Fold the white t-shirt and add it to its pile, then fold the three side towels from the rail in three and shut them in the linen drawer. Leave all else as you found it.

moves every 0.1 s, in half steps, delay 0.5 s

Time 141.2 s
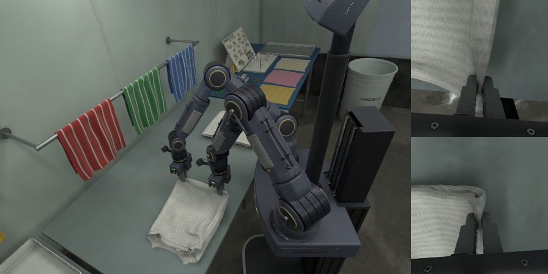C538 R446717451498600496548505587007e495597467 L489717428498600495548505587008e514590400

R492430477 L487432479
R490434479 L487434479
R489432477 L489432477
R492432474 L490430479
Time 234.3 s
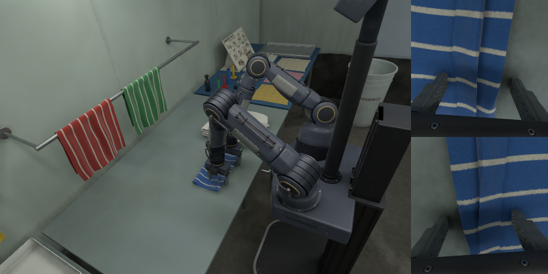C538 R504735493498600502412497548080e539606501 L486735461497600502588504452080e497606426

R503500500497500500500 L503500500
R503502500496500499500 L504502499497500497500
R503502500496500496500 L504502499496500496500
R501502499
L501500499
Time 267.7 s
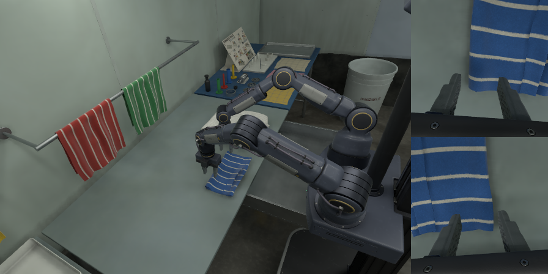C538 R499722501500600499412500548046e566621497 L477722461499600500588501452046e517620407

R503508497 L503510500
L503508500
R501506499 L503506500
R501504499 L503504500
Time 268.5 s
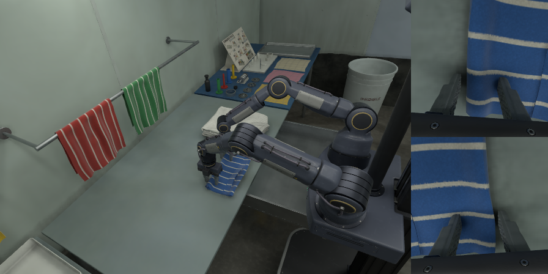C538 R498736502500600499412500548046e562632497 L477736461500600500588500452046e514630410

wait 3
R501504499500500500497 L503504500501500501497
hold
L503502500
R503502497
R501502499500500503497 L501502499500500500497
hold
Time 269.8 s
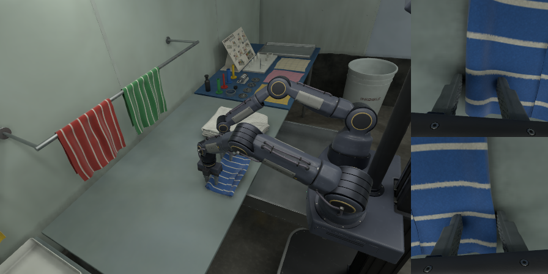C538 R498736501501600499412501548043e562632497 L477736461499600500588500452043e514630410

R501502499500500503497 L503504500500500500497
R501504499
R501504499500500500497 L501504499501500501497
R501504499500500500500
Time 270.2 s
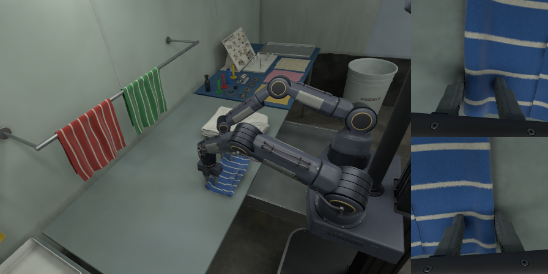C538 R498736501501600500412501548035e562631497 L477736461500600500588500452035e514630410

R501504499500500500497 L500504500501500501497
hold
R501502499501500501497 L501504499499500501497
hold
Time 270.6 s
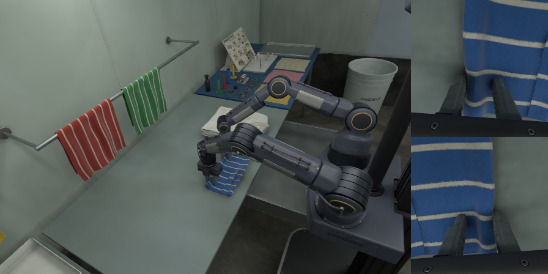C538 R498736501500600499412500548030e562631497 L478736461500600500588500452030e514630410

R503504500500500500497 L501502499500500500497
hold
R503504500500500500497 L503504500501500501497
L504504499
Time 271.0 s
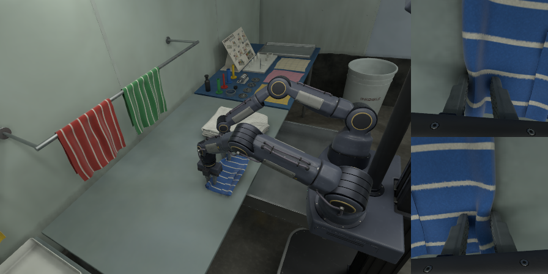C538 R498736501501600499412501548027e562632497 L477736461500600500588500452027e514630410

R503502500501500501497 L504504499500500500497
hold
R504504499500500500497 L503504497500500500497
hold
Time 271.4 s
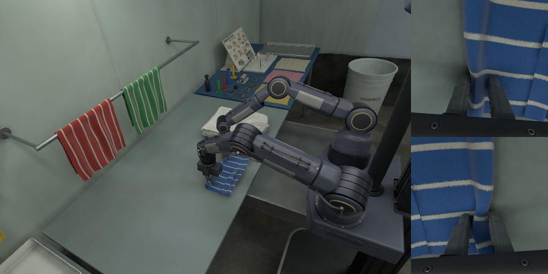C538 R498736501501600499412501548021e562632497 L477736461500600500588500452021e514630410

R504504499500500500497 L504504499500500500497
hold
L504504499500500500497
hold
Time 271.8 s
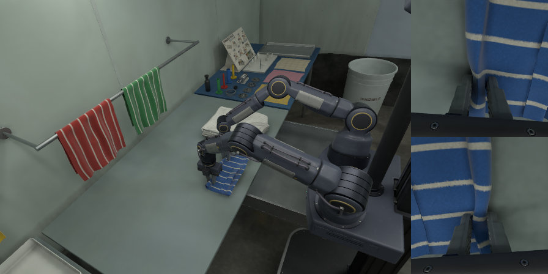C538 R498736502500600500412500548018e562631497 L477736461499600500588501452017e514630410

hold
hold
hold
hold
hold
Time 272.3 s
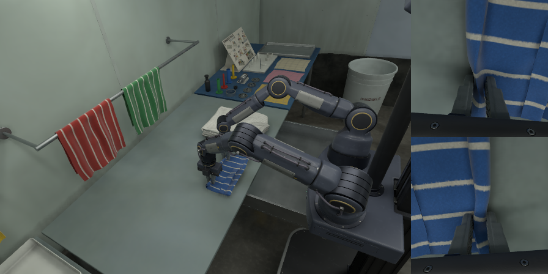C538 R498736502500600500412500548017e562631497 L477736461499600500588501453014e514630410

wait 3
R506504497499500499492 L506504497500500500493
R506504497499500499492 L504504499500500500493
R504504499500500500492 L504504499499500499493
R504504499500500500493
R506504497500500500495 L506506497500500500495
R506506497499500499495 L506506497500500500495
L506506497500500500495
hold
hold
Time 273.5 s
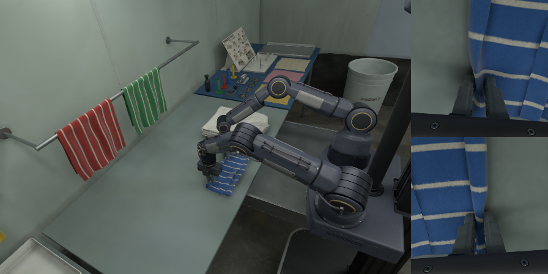C538 R498736502500600500412500548011e562631497 L477736461499600500588501453011e514630410

hold
hold
R507500499 L503500497499500499490
R509492497 L504492496
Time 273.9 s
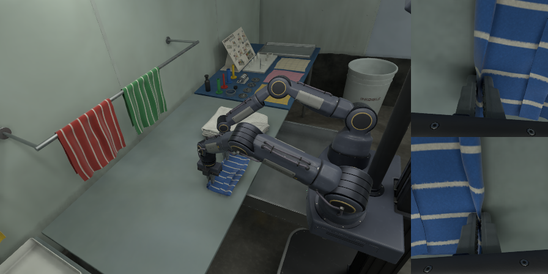C538 R498736501500600499412500548004e562631497 L477736461499600501588501453004e514630410

R511480497501500499500 L506480494
R513466496 L506466494499502501500
R518456493 L507456493
R520452492 L511454492499502499500
R518452490 L514452489
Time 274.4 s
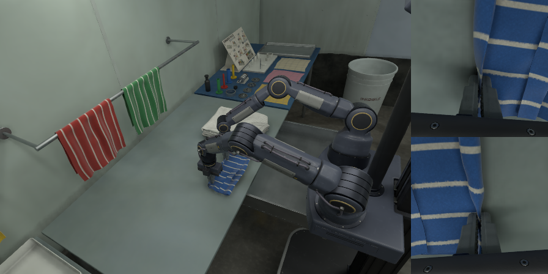C538 R498736501500600499412500548004e562631497 L477736461499600500588501452004e514630410

R516456490 L519454487
R518454490 L519452487
R521450487 L517450489
R523450486 L520450489
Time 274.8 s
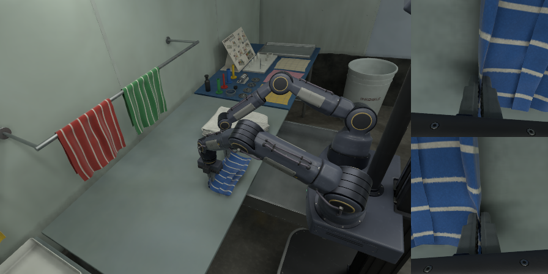C538 R500730500500600500412500548004e564625497 L478730461499600500587500452004e516625409

R524452488 L523454489
R527454488 L524454488
R527454488 L527454485
R527456485 L528454483
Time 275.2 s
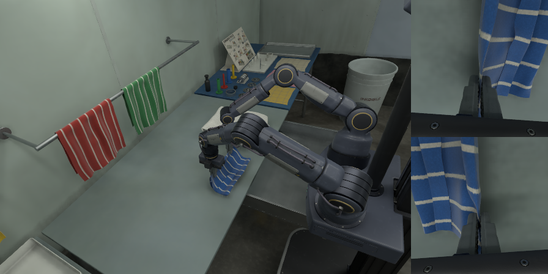C538 R504721498500600500412500548004e568617496 L482721459500600500587500451004e518617405

R528454486 L527456485
R527456488 L527456485
R524458488 L527458485
R523462489 L524460488
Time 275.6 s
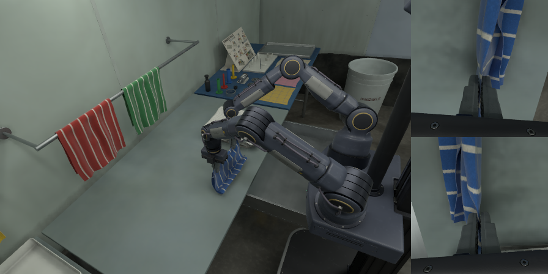C538 R508711496500600500412500548004e574608496 L486711457500600500587500451004e521609402

R520466489 L520466489
R516476493 L516474493
R510482496 L510482496
L506490497
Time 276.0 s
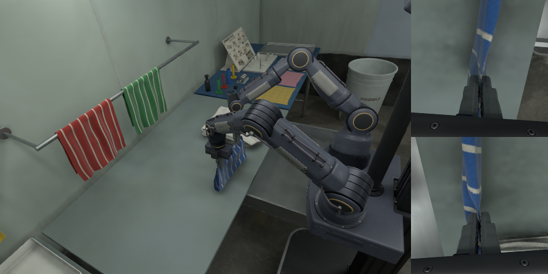C538 R513702493500600500412500548004e580601495 L491702454500600500587500451004e525602397

hold
hold
R503498500
hold
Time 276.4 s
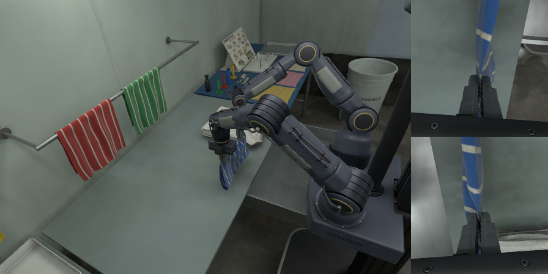C538 R517696491500600500412500548004e584596494 L495696452500600500587500451004e529597394

hold
hold
hold
hold
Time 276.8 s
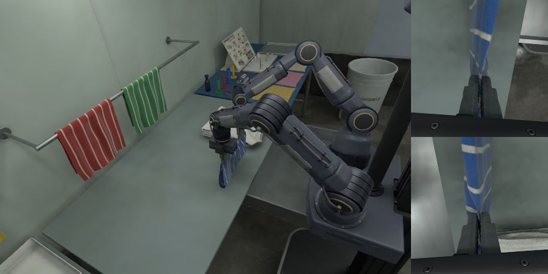C538 R518694491500600500412501548004e585595494 L495694451500600499587499451004e529596393

hold
hold
hold
hold
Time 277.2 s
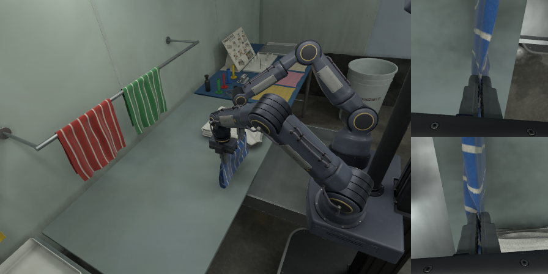C538 R518694491500600500412501548004e585595494 L495694451500600499587499451004e529596393

hold
hold
hold
hold
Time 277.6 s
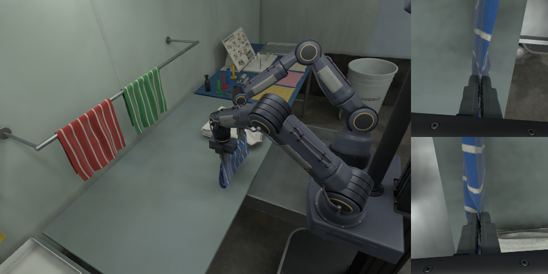C538 R518694491500600500412501548004e585595494 L495694451500600499587499451004e529596393

hold
hold
hold
hold
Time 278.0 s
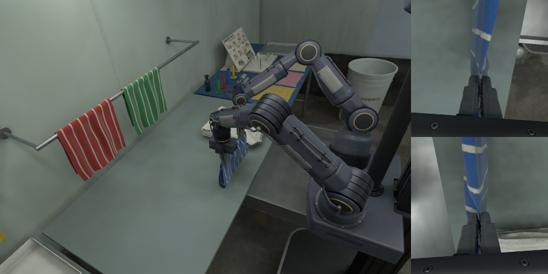C538 R518694491500600500412501548004e585595494 L495694451500600499587499451004e529596393

hold
hold
hold
R466494519 L464494518
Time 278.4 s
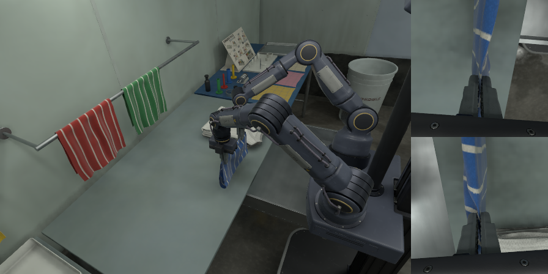C538 R518694491500600500412501548004e585595494 L495694451500600499587499451004e529596393

R443488531 L443490531
R501490499 L503494500
R597492447 L595496451
R591488450 L591492453
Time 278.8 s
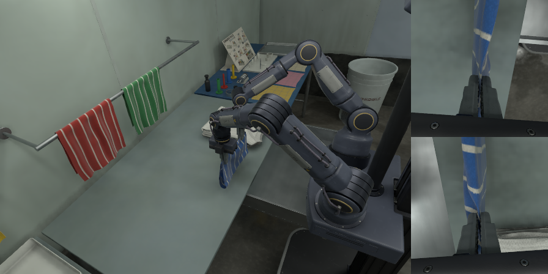C538 R518694491500600500412501548004e585595494 L495694451500600499587499451004e529596393

R483494511 L483492511
R392506561 L392502561
R449510528 L447506529
R565502461 L564500462
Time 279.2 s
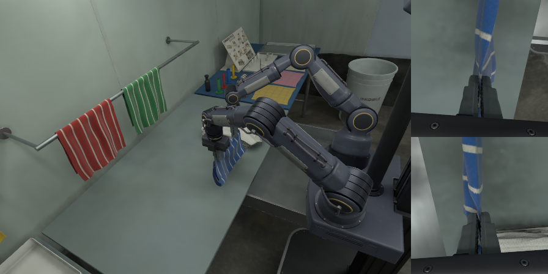C538 R510693495501600500412501548004e582598494 L488694455501600499587499451004e527599396

R610492437 L610490437
R531498483 L534496481
R452510528 L457510522
R447514532 L449512528
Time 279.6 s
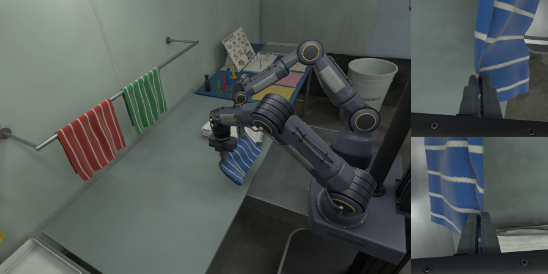C538 R514692493500600500412500548004e583598494 L491693454500600499587499451004e528599395

R484502510
hold
hold
L500500500
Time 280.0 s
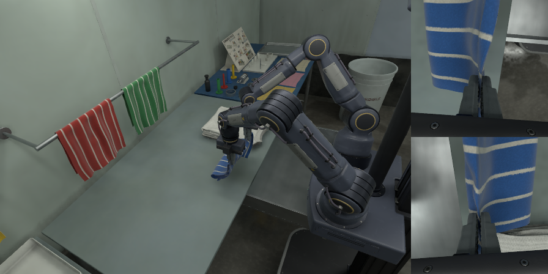C538 R524692487499600500412499548004e589592493 L502692448499600500587501451004e533592390

hold
hold
hold
hold
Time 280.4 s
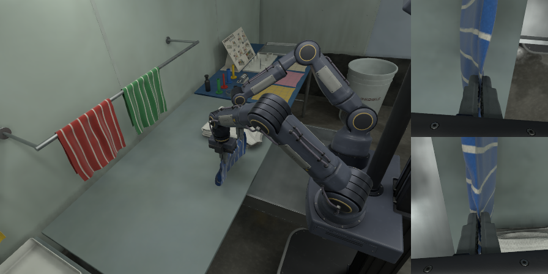C538 R517694491501600499412501548004e585595494 L495694452501600499587499451004e530596393

hold
hold
hold
hold
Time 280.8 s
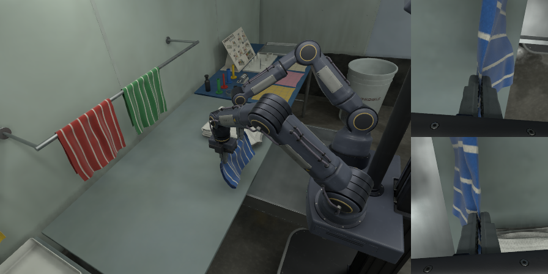C538 R517694491501600500412501548004e585596494 L495694452500600499587499451004e530596393

hold
hold
hold
hold
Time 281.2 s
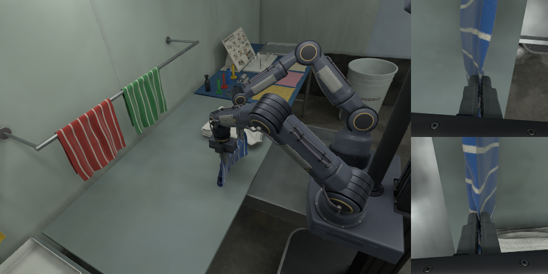C538 R517694491500600500412501548004e585596494 L495694452500600499587500451004e530596393

hold
hold
hold
hold
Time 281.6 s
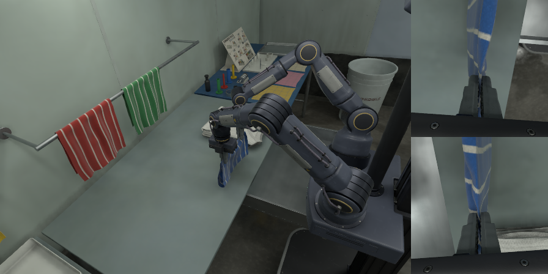C538 R517694491500600500412501548004e585596494 L495694452500600499587499451004e530596393

hold
hold
hold
hold
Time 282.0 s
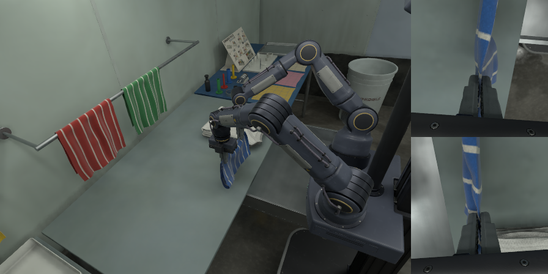C538 R517694491500600500412501548004e585596494 L495694452500600499587499451004e530596393

hold
hold
hold
hold
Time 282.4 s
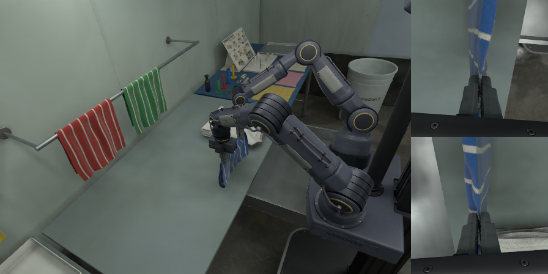C538 R517694491500600500412501548004e585596494 L495694452500600499587499451004e530596393

hold
hold
hold
hold
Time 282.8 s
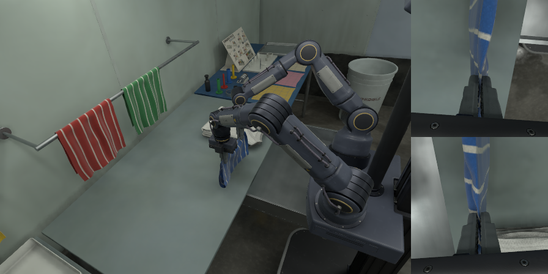C538 R517694491500600500412501548004e585596494 L495694452500600499587499451004e530596393

hold
hold
hold
hold
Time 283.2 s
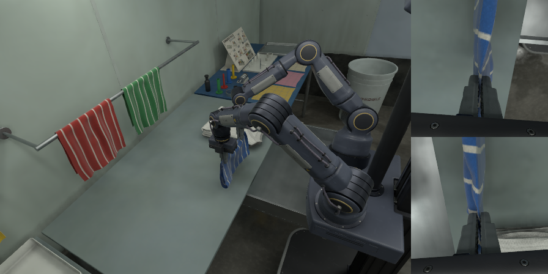C538 R517694491500600500412501548004e585596494 L495694452500600499587499451004e530596393

hold
hold
hold
hold
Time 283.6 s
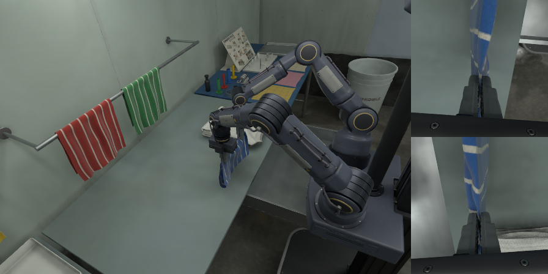C538 R517694491500600500412501548004e585596494 L495694452500600499587499451004e530596393

R499498501 L497498500
R493498504501500501500 L494500503
R487498507 L487500507501500501500
R482498510501500501500 L479498510501500504500
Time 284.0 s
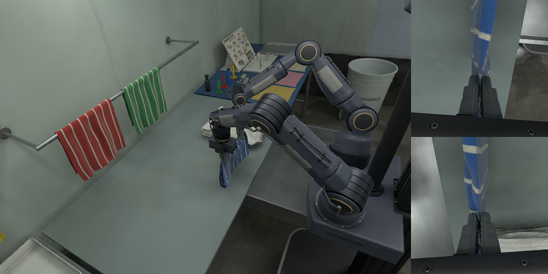C538 R517694491500600500412501548004e585596494 L495694452500600499587499451004e530596393

R474498514503500503500 L470498515501500504500
R469496519503500503500 L466498519501500504500
R460494522503500506500 L460498522503500503500
R455496525 L453496524504500504500
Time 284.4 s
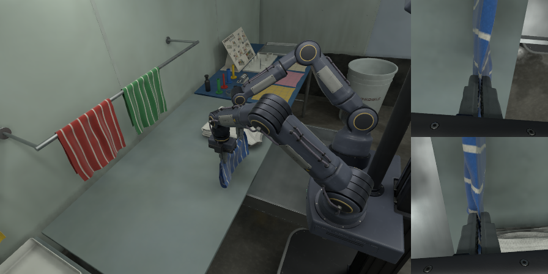C538 R517694491500600500412500548004e585596494 L495694452500600499587500451004e529596393

R453496526503500506500 L453494524503498506500
R453494526503500506500 L455494522503500506500
R457492525503500506500 L457494522503500506500
R463494522503500503500 L463494519
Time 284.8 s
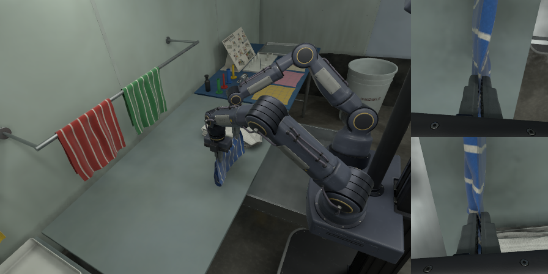C538 R511694495499600501412498548004e582598494 L489694455498600500587502451004e527599396

R470496518503500503500 L469494517501500504500
R477498514503500503500 L474496511503500503500
R483496508501500504500 L482498507503500503500
R489496506 L489498503
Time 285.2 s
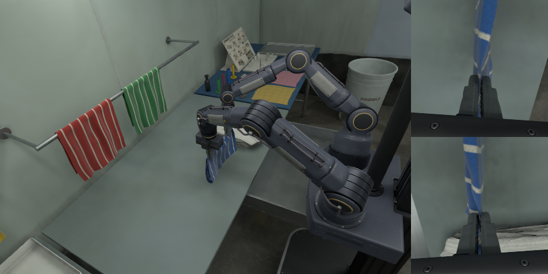C538 R502693499495600503413495548004e577604494 L480693460496600502587505452004e524604400

L494498500
R501498501
hold
L501498499
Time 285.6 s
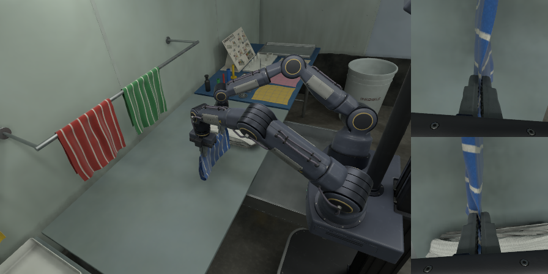C538 R494692504493600504413492548004e573609494 L472692464493600504587508452004e522609403

hold
hold
hold
hold
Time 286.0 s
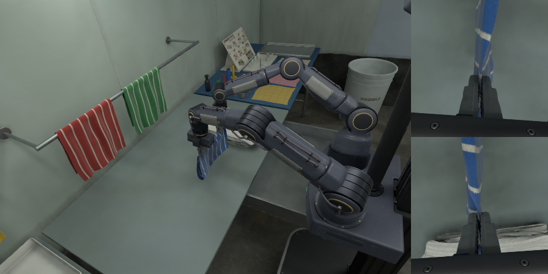C538 R492692505492600504413491548004e572610494 L470692465493600505587509452004e522610404

hold
B499500500
B493497500
B482492500
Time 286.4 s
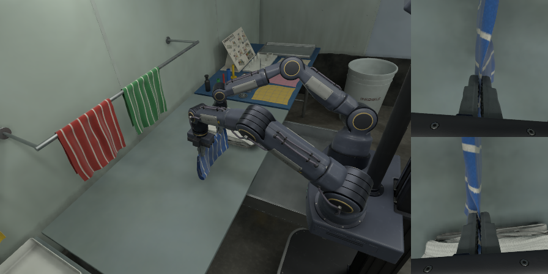C538 R492692505492600504413491548004e572610494 L470692465493600505587509452004e522610404

B469487500
B458483500
B450479500
B444476500
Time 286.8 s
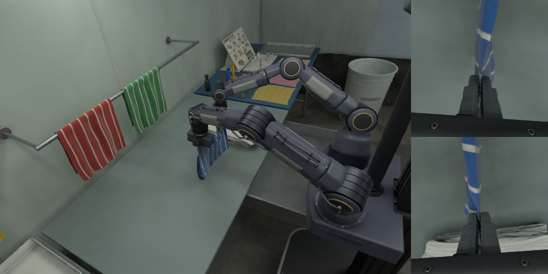C538 R492692505492600504413491548004e572610494 L470692465493600505587509452004e522610404

B440475500
B437474500
B439474500
B441475500
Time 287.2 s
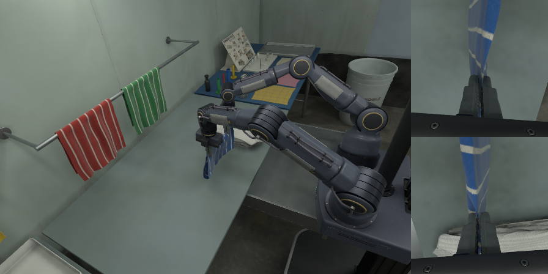C538 R501692503492600504413491548004e584609493 L479693464493600505587509452004e534609402

B448478500
B455482500
B466486500
B477490500
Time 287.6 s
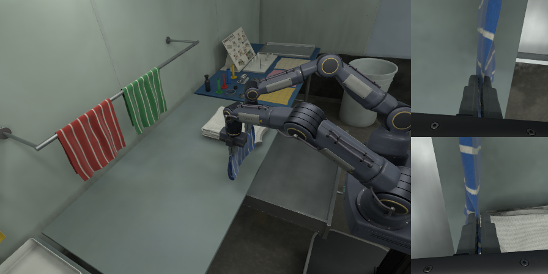C538 R531692500492600504413491548004e610610490 L508692461493600505587509452004e560610399

B489495500
hold
hold
hold
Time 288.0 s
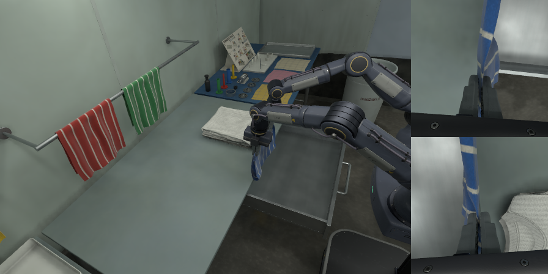C538 R555692498492600504413491548004e634610488 L532692458492600505587509452004e584610397

hold
hold
hold
hold
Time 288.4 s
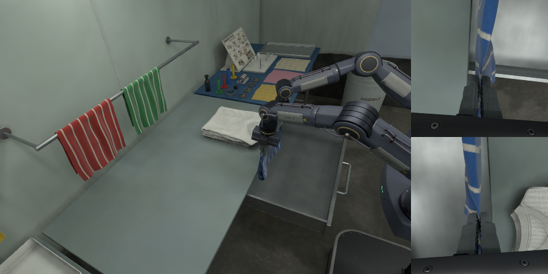C538 R561692497492600504413491548004e640610487 L539692458493600505587509452004e590611397

hold
hold
hold
hold
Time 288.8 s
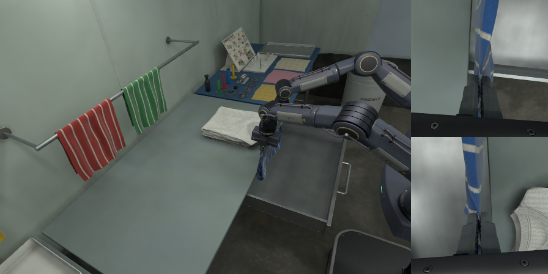C538 R561692497492600504413491548004e640610487 L539692457493600505587509452004e590610396

hold
hold
hold
hold
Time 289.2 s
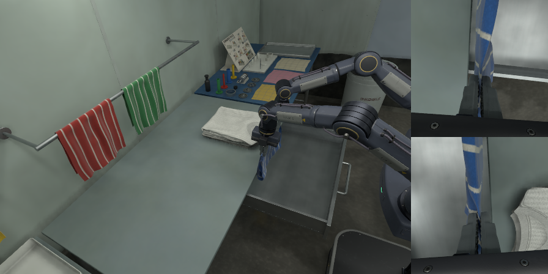C538 R561692497492600504413491548004e640610487 L539692457493600505587509452004e590610396

hold
hold
hold
hold
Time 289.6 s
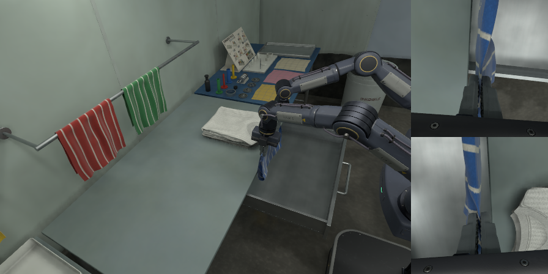C538 R561692497492600504413491548004e640610487 L539692457493600505587509452004e590610396

hold
hold
hold
R501500499 L501500499
